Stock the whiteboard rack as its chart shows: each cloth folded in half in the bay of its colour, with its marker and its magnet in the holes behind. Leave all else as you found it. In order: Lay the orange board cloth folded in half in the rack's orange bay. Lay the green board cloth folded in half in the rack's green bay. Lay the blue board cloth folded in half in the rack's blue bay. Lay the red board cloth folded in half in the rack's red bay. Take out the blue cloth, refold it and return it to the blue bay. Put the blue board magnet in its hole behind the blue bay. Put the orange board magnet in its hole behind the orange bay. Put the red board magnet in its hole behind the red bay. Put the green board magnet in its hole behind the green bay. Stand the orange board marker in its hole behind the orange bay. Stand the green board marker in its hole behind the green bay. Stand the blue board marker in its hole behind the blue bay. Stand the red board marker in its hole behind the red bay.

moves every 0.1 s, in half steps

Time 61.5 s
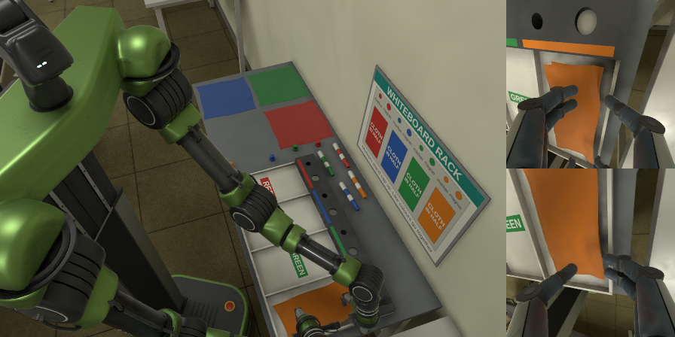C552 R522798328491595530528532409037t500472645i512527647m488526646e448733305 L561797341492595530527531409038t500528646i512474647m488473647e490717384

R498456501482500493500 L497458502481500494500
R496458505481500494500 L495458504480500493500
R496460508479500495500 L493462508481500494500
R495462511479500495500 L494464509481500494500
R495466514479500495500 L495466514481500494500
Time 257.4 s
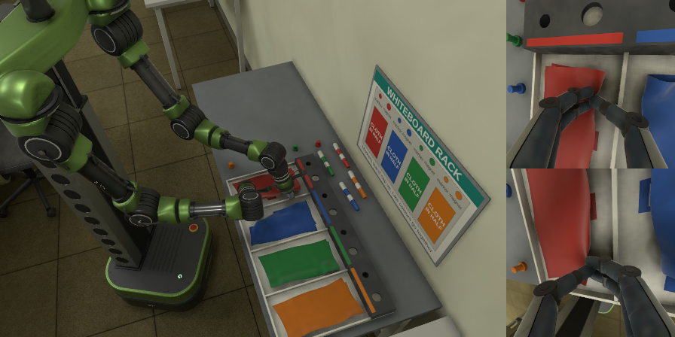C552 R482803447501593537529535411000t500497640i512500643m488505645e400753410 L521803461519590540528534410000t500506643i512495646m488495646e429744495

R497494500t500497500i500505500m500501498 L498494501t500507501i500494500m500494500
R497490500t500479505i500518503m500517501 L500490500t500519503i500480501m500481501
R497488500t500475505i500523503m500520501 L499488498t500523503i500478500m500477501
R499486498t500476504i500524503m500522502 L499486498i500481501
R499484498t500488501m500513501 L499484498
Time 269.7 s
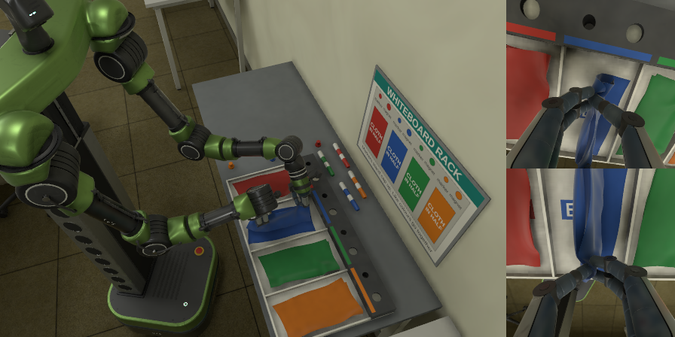C552 R491790418503600501540500408000t500495642i512507644m488507644e413751384 L529790436507600503539500408000t500506645i512497647m488496647e436748473

R497472500e503472500 L500470500e502472499
R498454501e503456500 L500454500e502456499
R497448500e503448500 L497446500e502448499
R497452500e503448500 L497452500e500450500
R497466500e503464500 L497466500e500464500
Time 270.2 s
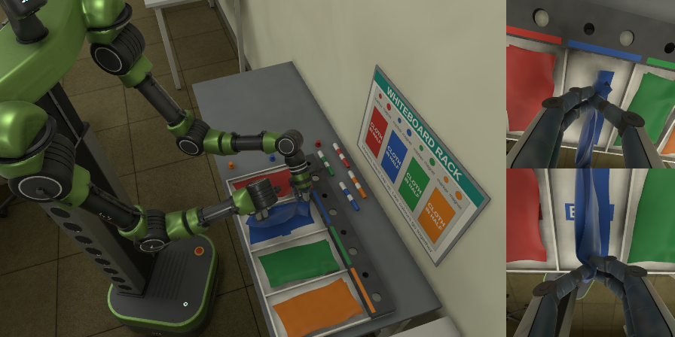C552 R491782418503600501540500408000t500495642i512507644m488507644e413744384 L529782436507600503539500408000t500506645i512497647m488496647e436740473

hold
hold
hold
hold
hold
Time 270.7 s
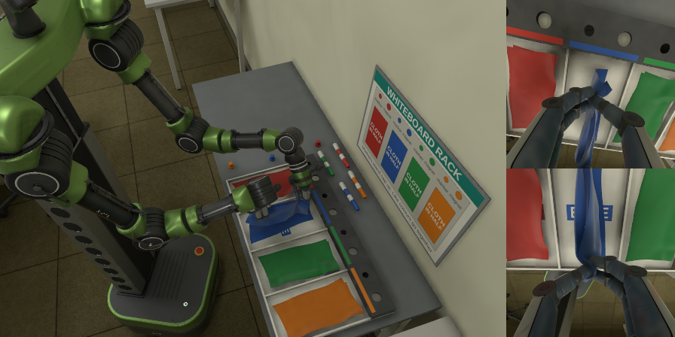C552 R491780418503600501540500408000t500495642i512507644m488507644e413741384 L529780436507600503539500408000t500506645i512497647m488496647e436738473

hold
hold
hold
R498492501502500499500 L498492501500500497500
R497484502 L498484501
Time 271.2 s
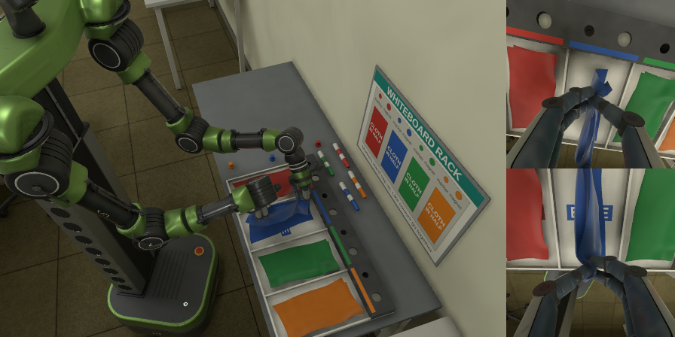C552 R491780419503600502540500408000t500495642i512507644m488507644e413741384 L529780436507600503539500408000t500506645i512497647m488496647e436738473

R495470504502502496500 L496470501502502493500
R494458505502504493500 L493456500504504492500
R493446508503504490500 L491444501505504489500
R494438512505506489500 L491436504505506489500
R492436516505506489500 L493434508505506489500
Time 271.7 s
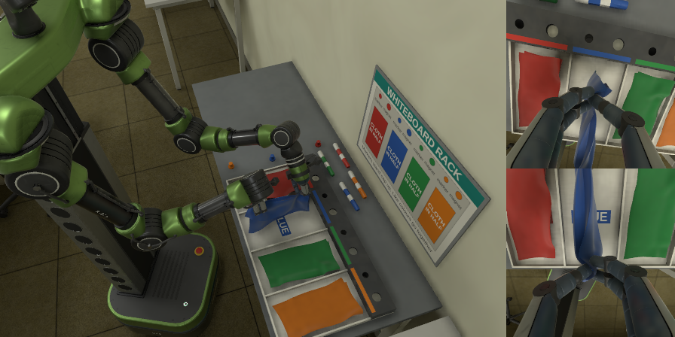C552 R490771420508600503538500407000t500495642i512507644m488507644e412742384 L528771436513599505537500407000t500506645i512497647m488496647e435739473

R491438521503506490500 L495436514505506489500
R489442525504504492500 L495442516504504492500
R487448527502504493500 L493448520504504492500
R488458528502504496500 L491458521504504495500t500473483
R490466530500504497500 L492466523502504496500
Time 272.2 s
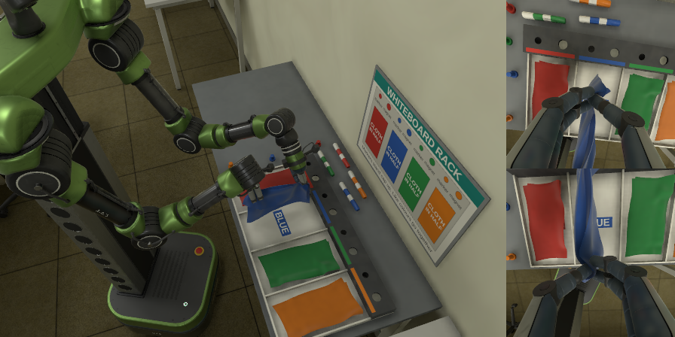C552 R489760425514599505534500406000t500495642i512507644m488507644e412742385 L528759440520598507533500406000t500506645i512497647m488496647e435739474

R489470533502504499500 L492472526
R488474538 L491474531500504500500
R485476543502502499500 L488478538
R483478547500504500500 L486480545500504500500
R480478554 L483482552
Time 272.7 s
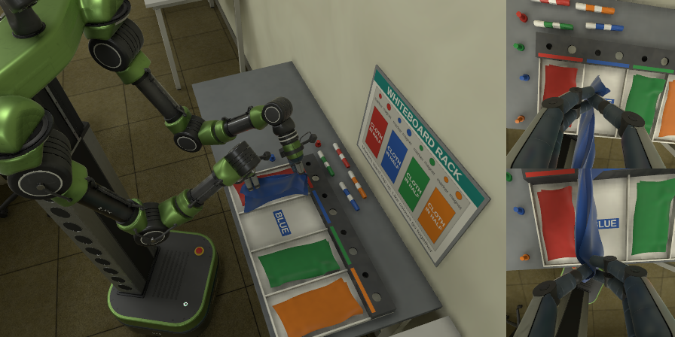C552 R486755433515599505532500405000t500495642i512507644m488507644e412741388 L526754447521598507531500405000t500506645i512497647m488496647e434739476

R478480558 L481482559
R478484561 L480484561500502500500
R479488563502502499500 L482486560
R480492557 L481490556501502502500
R482494550 L484492549
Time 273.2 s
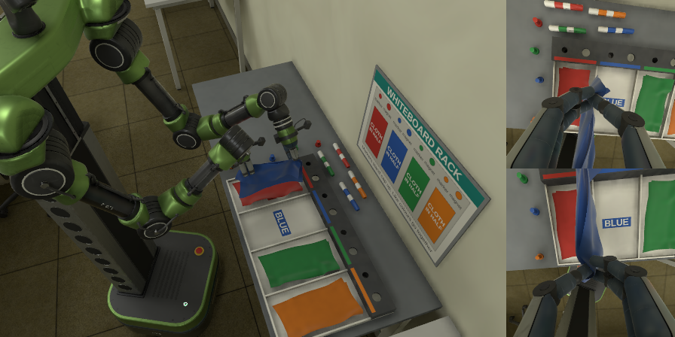C552 R483752444515599505531500405000t500495642i512507644m488507644e413740393 L523752458521598506530500405000t500506645i512497647m488496647e432741481

R485496538 L485494538
R489498525 L489496525
L492498513
hold
hold
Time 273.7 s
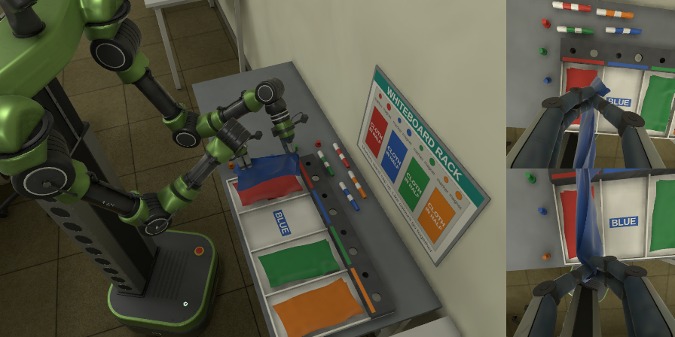C552 R481752451515599505530500405000t500495642i512507644m488507644e413740395 L521751465520598506529500404000t500506645i512497647m488496647e431741483

R497498500
hold
hold
hold
hold
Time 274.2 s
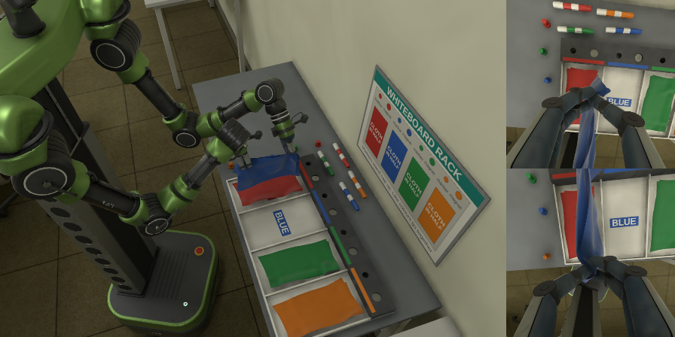C552 R481752451515599505530500405000t500495642i512507644m488507644e413740395 L521751465520598507529500404000t500506645i512497647m488496647e431741483

hold
hold
hold
hold
B499501500
B497506500
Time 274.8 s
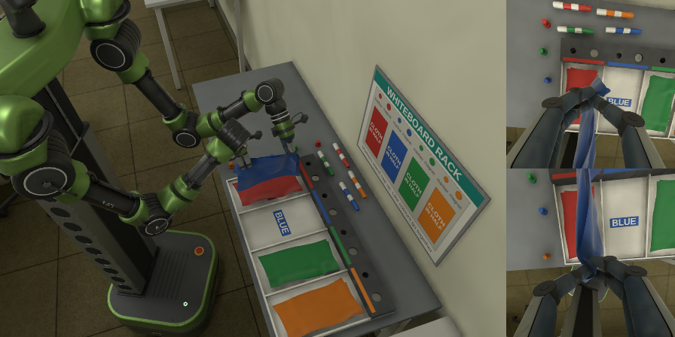C552 R481752451515599505530500405000t500495642i512507644m488507644e412740395 L521751465520598507529500404000t500506645i512497647m488496647e431741483

B493514500
B489523499
B485531499
B481538499
B478544499
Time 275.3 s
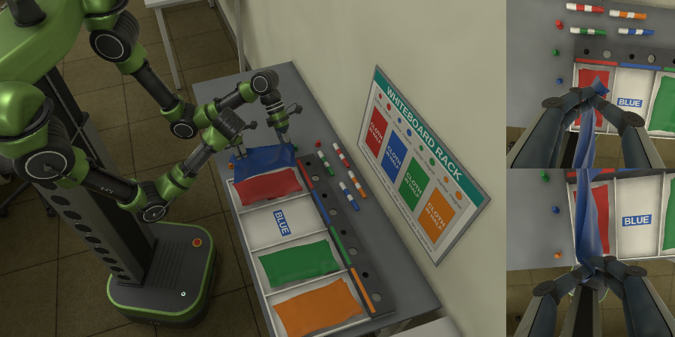C552 R476752465515599506530501405000t500495642i512507644m488507644e408740409 L516751478520598507529501404000t500506645i512497647m488496647e426741497

B475550499
B473554499
B471558499
B470560499
B470561499
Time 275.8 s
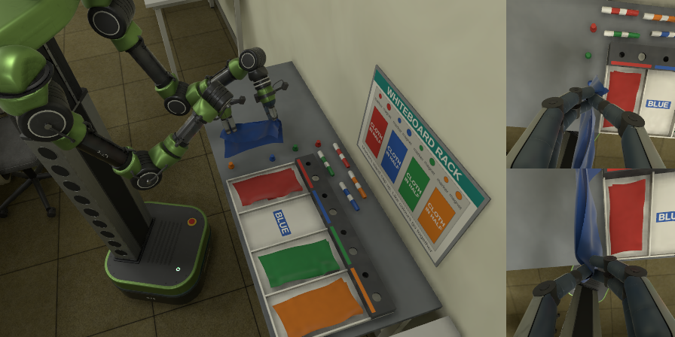C552 R466752497515599505530501405000t500495642i512507644m488507644e397740441 L506751510520598507529500404000t500506645i512497647m488496647e416741529

B470561499
B470561499
B471558499
B473555499
B475550499
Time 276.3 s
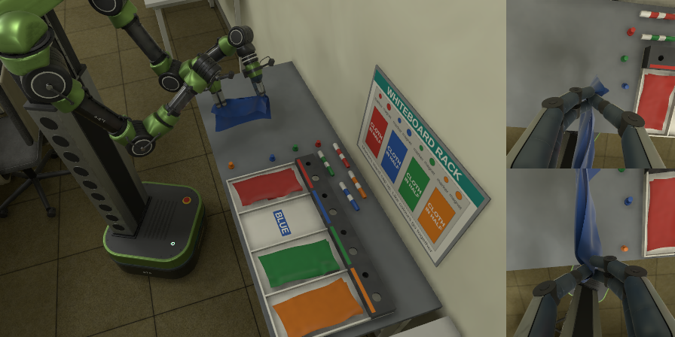C552 R456752528515599505529500404000t500495642i512507644m488507644e386740475 L496751541520598506528500404000t500506645i512497647m488496647e405741563

B478545499
B481538499
B484531500
B488523500
R499500496500500500500 B492515500
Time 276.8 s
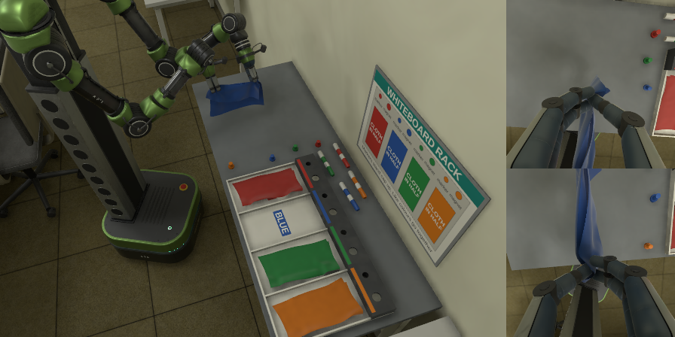C552 R448752552515599505529500404000t500495642i512507644m488507644e380740496 L489751565520598506528500404000t500506645i512497647m488496647e399741583

R499500496 B497507500
hold
hold
hold
hold
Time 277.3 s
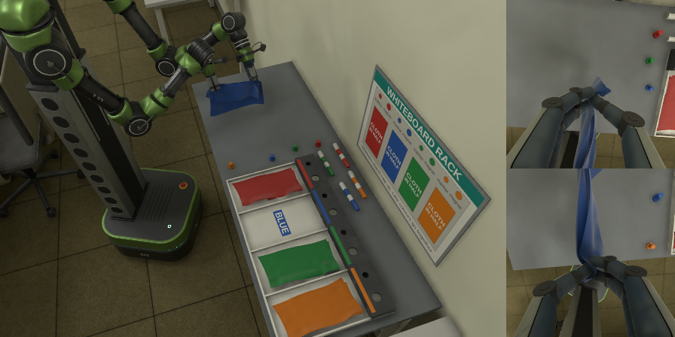C552 R448752553515599505529500404000t500495642i512507644m488507644e379740498 L489751566520598506528501404000t500506645i512497647m488496647e399741585

hold
hold
hold
hold
hold
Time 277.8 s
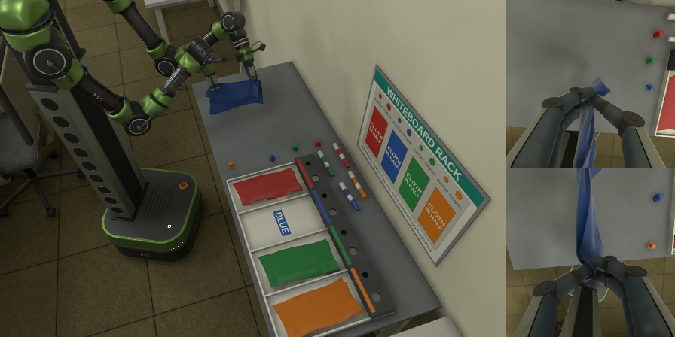C552 R448752553515599505529500404000t500495642i512507644m488507644e379740498 L488751566520598506528500404000t500506645i512497647m488496647e398741585

hold
hold
hold
hold
hold
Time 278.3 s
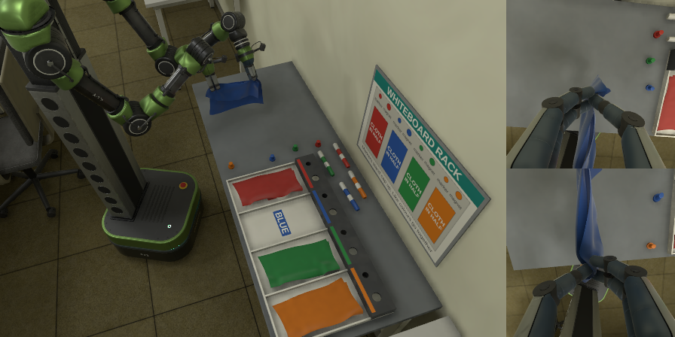C552 R448752553515599505529500404000t500495642i512507644m488507644e379740498 L488751566520598506528500404000t500506645i512497647m488496647e398741585

hold
hold
hold
hold
hold
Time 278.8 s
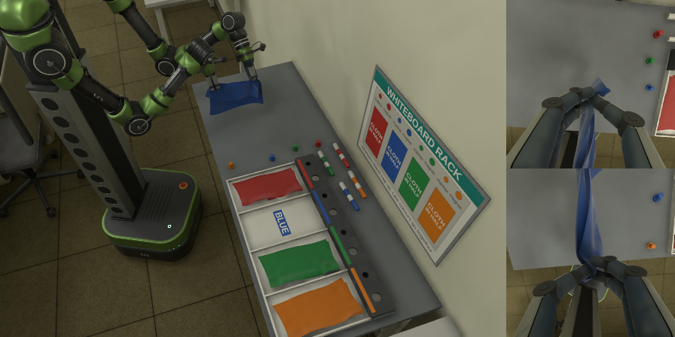C552 R448752553515599505529500404000t500495642i512507644m488507644e379740498 L488751566520598506528500404000t500506645i512497647m488496647e398741585

hold
R499504498 L499502498
R500510500 L500508500
R503520500500500503500 L503520500500500503500
R506528501 L506530501
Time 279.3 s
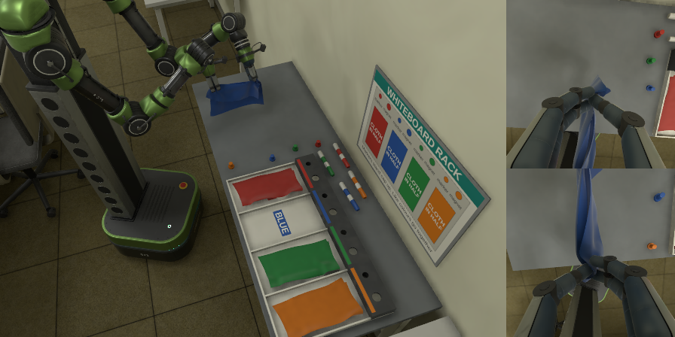C552 R448753553515599505529500404000t500495642i512507644m488507644e379740498 L489752566520598506528500404000t500506645i512497647m488496647e398741585

R508536501499498506500 L508542501499498506500
R511542502499498506500 L510548503499498506500
R511548502499498506500 L508550501498498507500
R510550500499500506500 L508550501498500507500
R508552497498500504500 L507550500
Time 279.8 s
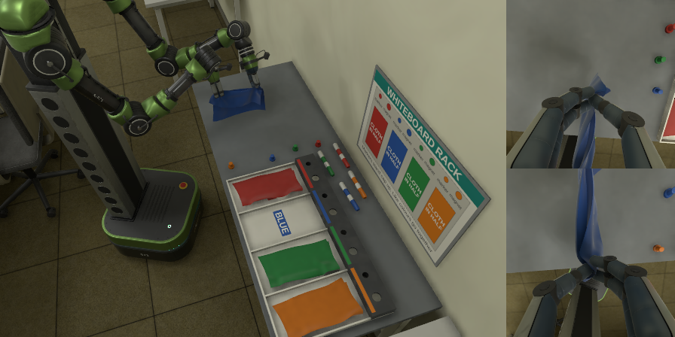C552 R451762554511599504530501405000t500495642i512507644m488507644e380740498 L491762567515599505529501404000t500506645i512497647m488496647e398742586

R506552495498500504500 L506550498498500504500
R506552491498500504500 L504552495499500506500
R505552486 L503552490499500506500
R507552480500500503500 L504552482499500506500
R507552472500500503500 L507550475498500504500
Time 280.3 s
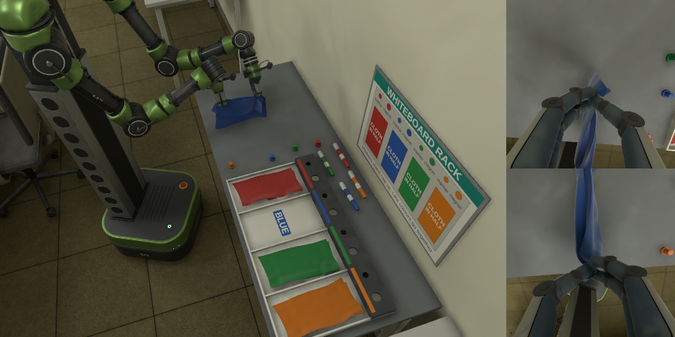C552 R453774552508600503530500405000t500495642i512507644m488507644e379740496 L492773566511599504529501404000t500506645i512497647m488496647e398742586

R508550467500500503500 L509548469498500504500
R509548464500500503500 L510544463498500504500
R509540461500500503500 L511538460498500504500
R509534461498500504500 L511532457498500504500
R509528459497500502500 L513528456495500504500
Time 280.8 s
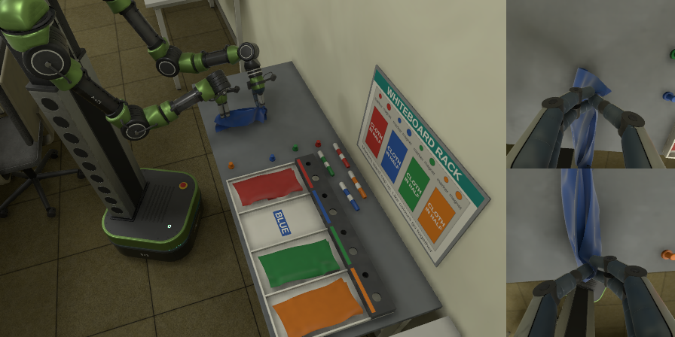C552 R455783545505600502530501405000t500495642i512507644m488507644e379741494 L495783558508600503529501404000t500506645i512497647m488496647e400740584

R510524456493500500500 L513524453493500500500
R510518453490500500500 L512520452490500500500
R510516453487500499500 L514516451489500498500
R511510455487500499500 L512512452487500499500
R512506459489500498500 L509510459489500498500
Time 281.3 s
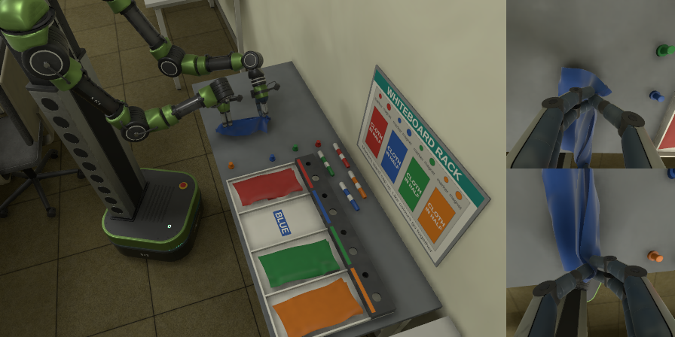C552 R457788535504600496530494405000t500495642i512507644m488507644e380741492 L498787548507600496529494405000t500505645i512497647m488496647e404739581

R510504466492500499500 L505506469492500499500
R505502476493500500500 L504502478493500498500
R501502487493500500500 L501500487493500498500
R499504496492500499500 L499502496492500499500
R497510500492500499500 L497508500489500498500
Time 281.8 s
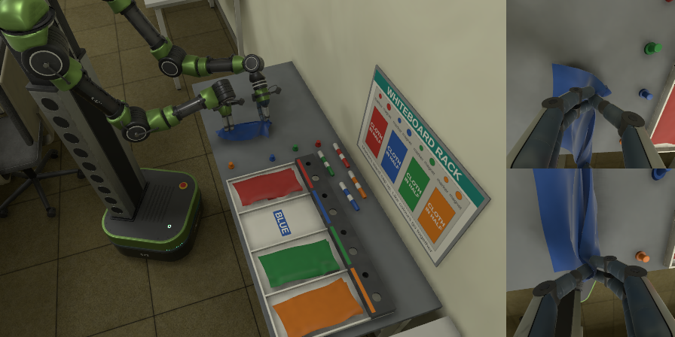C552 R459789530505599490530489405000t500495642i512507644m488507644e380741491 L499789544508599491529489405000t500505645i512497647m488496647e404738581

R498514501489500498500 L498514501489500498500
R498518501486500498500 L498518501486500498500
R498520501486500498500 L500520503486500498500
R497524500488500497500 L497524502486500498500
R497526502490500497500 L497526502489500498500
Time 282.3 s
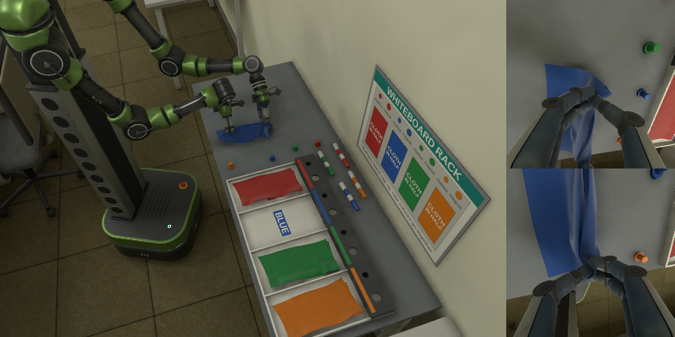C552 R459792530506598482530481406000t500495642i512507644m488507644e381740493 L499792544509598482529481406000t500505645i512497647m488496647e403739582

R495530506490500497500 L496530505492502499500
R494534509490500497500 L497530510492502499500
R493534515 L493532515493502500500
R492534516496500498500 L493532518493500500500
R493528515496500498500 L492528516
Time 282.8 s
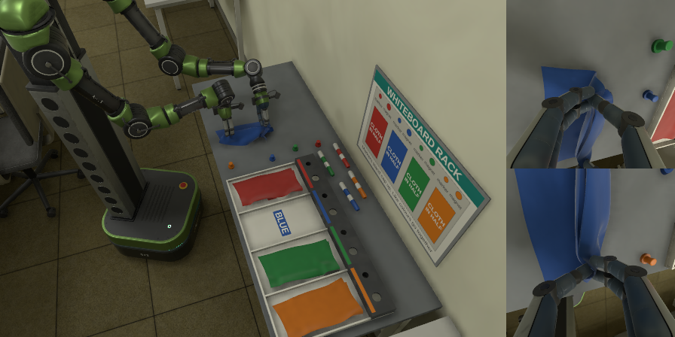C552 R458799532508597476529474408000t500495642i512507644m488507644e380740495 L498799545509597476528474407000t500505645i512497647m488496647e403739584

R493520510 L494520512
R495510506 L496512505
R497504502
hold
hold
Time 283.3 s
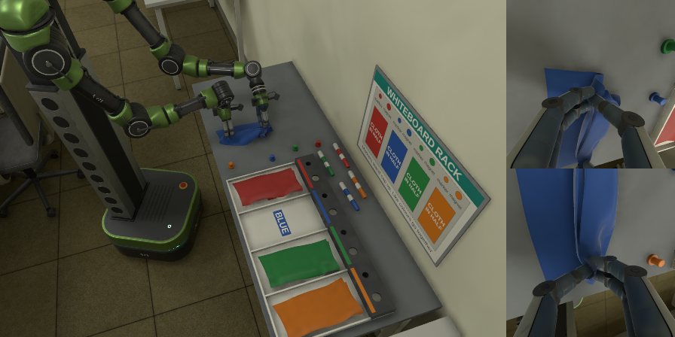C552 R458802534508596474529473408000t500495642i512507644m488507644e380740496 L498802547509596475528473408000t500505645i512497647m488496647e403739585

hold
R498498497 L498496497t500474483i500522487m500522487
R499496496t500510494i500492496m500492496 L498494494t500484490i500512492m500512492
R500494493t500492501i500507501m500508501 L498492494t500505498i500492498m500493498
R500492493t500479503i500518502m500518502 L498492494t500519501i500479500m500482500
R501488494t500477504i500520503m500520502 L499488496t500522501i500479500m500478500
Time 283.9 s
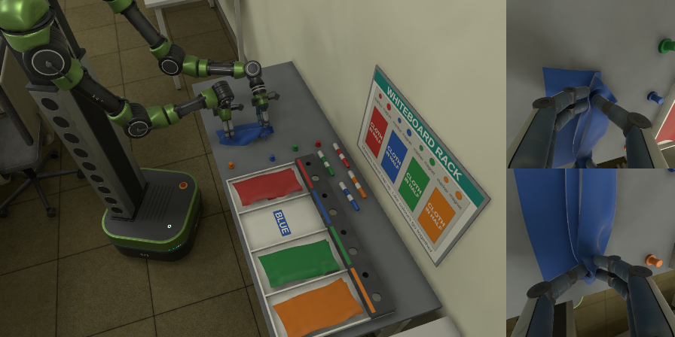C552 R458802533508596474529473408007t500488643i512513645m488513645e380740495 L498802547509596475528473408003t500510644i512490645m488490646e403739584

R499484496i500515502 L500484497t500519502i500481501m500482501
R499474498t500493501i500506501m500507501 L499474498t500509500i500491500m500491500
R497464500t500499500m500502500 L498464501t500503500i500497500m500498500
R497460502 L497460502
R497460502503500500500 L497460502
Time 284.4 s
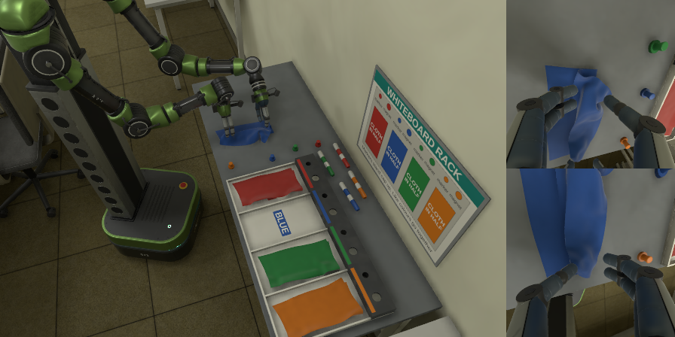C552 R458796533508596474529473408037t500472645i512526647m488527647e380740495 L498796547509596475528473408038t500528645i512473646m488473646e402740585

R497462502504500502500 L497462502504500502500
R498464501507500502500 L497466502507500502500
R498468501511500505500 L497468502512500503500
R498472501515500504500 L497470502515500504500
R497476502519500506500 L498474501519500506500
